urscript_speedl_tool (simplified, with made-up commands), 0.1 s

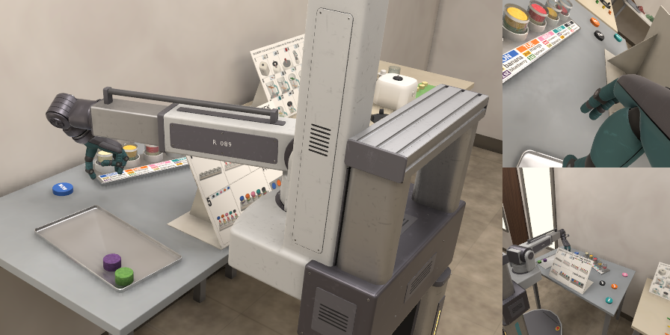R -344 787 1550, 0 100 1, 81 0 59, 58, tips 15 11 122, 23 84 123, 7 84 122, -9 31 79, -18 32 70. Base. Camera 914, 3 44 90, 100 -6 0

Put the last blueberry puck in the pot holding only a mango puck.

speedl(in_tool([-0.161, -0.137, 0.014, -0.03, 0.00, -0.08]), a=5)
rq_move(95)
set_thumb([0.000, 0.000, 0.000])
set_index([0.000, 0.000, 0.000])
set_middle([0.000, 0.000, 0.000])
set_ring([0.000, 0.000, 0.000])
set_little([0.000, 0.000, 0.000])
set_base([0.000, 0.000, 0.00])
